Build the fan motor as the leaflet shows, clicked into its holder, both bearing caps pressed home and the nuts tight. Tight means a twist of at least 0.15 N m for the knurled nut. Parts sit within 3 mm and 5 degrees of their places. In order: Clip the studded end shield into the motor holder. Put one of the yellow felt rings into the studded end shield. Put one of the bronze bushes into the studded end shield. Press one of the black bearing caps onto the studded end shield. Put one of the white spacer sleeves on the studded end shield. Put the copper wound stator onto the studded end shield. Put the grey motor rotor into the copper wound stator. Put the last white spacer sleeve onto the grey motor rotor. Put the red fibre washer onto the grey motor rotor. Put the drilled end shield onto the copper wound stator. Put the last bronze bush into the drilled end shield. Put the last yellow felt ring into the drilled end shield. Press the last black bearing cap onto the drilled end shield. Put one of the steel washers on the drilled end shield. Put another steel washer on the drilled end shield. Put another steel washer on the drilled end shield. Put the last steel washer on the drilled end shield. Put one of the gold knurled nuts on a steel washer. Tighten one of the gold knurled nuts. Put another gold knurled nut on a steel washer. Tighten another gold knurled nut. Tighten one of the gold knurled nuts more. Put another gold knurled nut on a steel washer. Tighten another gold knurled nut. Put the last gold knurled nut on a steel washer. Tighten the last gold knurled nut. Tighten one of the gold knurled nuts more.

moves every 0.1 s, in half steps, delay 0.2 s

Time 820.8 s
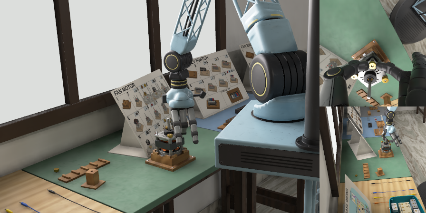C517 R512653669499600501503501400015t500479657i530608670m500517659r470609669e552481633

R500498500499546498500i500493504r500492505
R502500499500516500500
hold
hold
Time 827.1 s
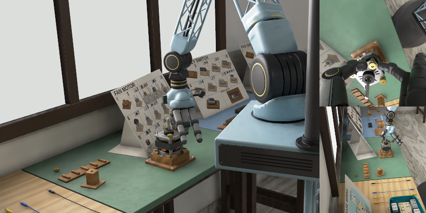C517 R512653669500600500541500409025t500475658i530620661m500523660r470624657e558482637

hold
hold
Rt500502500m500498500
Rt500505500m500495500
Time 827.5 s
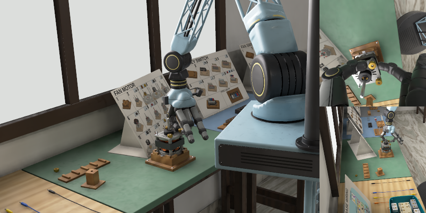C517 R512653669500600500548500412025t500475658i530623659m500523660r470624657e559482637

hold
Rt500504500m500495500
Rt500498500m500495500
Rt500500499m500498499r500499501
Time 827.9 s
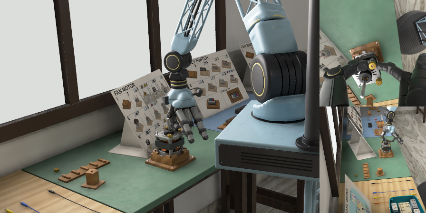C517 R512653669500600500548500412016t500478658i530623659m500518660r470624657e559482637

Rt500503498i500499501m500495497r500496504
Rt500506497i500494505m500492495r500493506
R500500500500506500500i500491507r500492506
R500498500500534500500t500506498i500491507m500491496r500492506
R500498500500562500500i500492506r500492506e467490480
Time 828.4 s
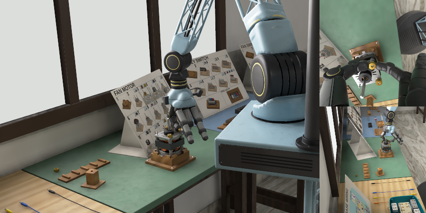C517 R512653669500600500543500410015t500479657i530616665m500517659r470617663e558482637

R500498500500578500500i500492505r500492505
R500498500500580500500i500494504m500491496r500492505
R500500500500580500500t500506497i500495503r500492505
R500500500500574500500i500495503r500492505
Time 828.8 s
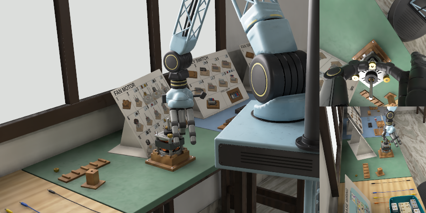C517 R512653669500600500495500400014t500479658i530607670m500517660r470608669e551481633

R500498500500546500500r500492505
Ri500497502r500492504
hold
hold
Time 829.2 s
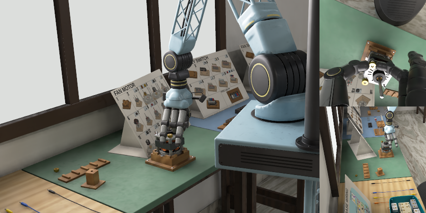C517 R512653669499600500460500408014t500479658i530603673m500517660r470599675e547480631

Rt500503499m500495498r500501500
Rt500501500i500501500m500499500r500502499
Rt500499500m500501500r500502499
hold
Rt500499499m500501499
Rt500498499
Rt500495500m500504500
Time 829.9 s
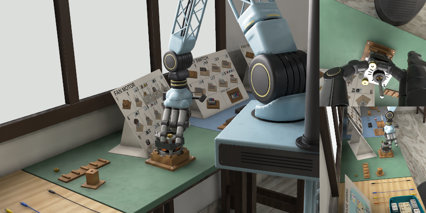C517 R512653669500600500460500408018t500478658i530603673m500519660r470598675e547480631

Rt500496500
Rt500498500i500505497m500503500r500506497
Ri500511492r500515491
R500500500500482500500r500518489
R500500500500450500500i500515488r500516489
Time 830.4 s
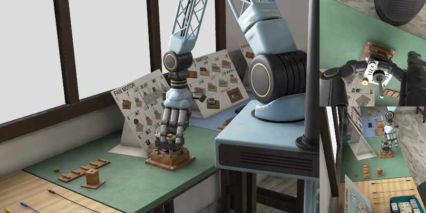C517 R512653669500600500461500408025t500474657i530606672m500522660r470602673e547480631

R502500499500428500500i500515488r500512491
R502500499500422500500r500508494
R500500500500420500500
R498502501500420500500i500503497r500502498
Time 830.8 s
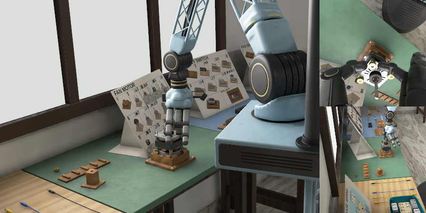C517 R513653669500600500499500400025t500474657i530618663m500523660r470622660e553481634

R500502500500438500500i500505496
R500500500500472500500i500503497
Rr500503497
Ri500505496
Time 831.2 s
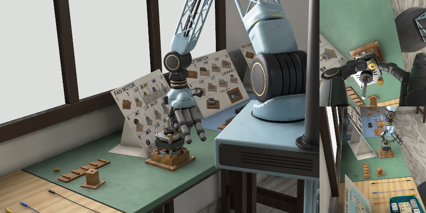C517 R512653669500600500548500412025t500474657i530620661m500523660r470623659e558482638

Ri500505496
Rt500504500i500506495m500497500r500502498
Rt500505500m500495500
hold
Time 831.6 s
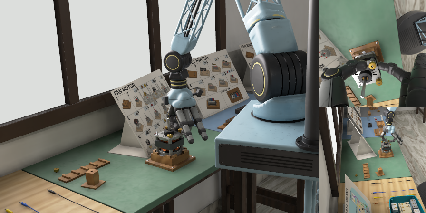C517 R512653669500600500548500412025t500474657i530622659m500523660r470622659e558482638

Rt500504500m500495500
Rt500499500m500499500
Rt500500499i500499500m500496498r500502498
Rt500503498i500496504m500493496r500498502
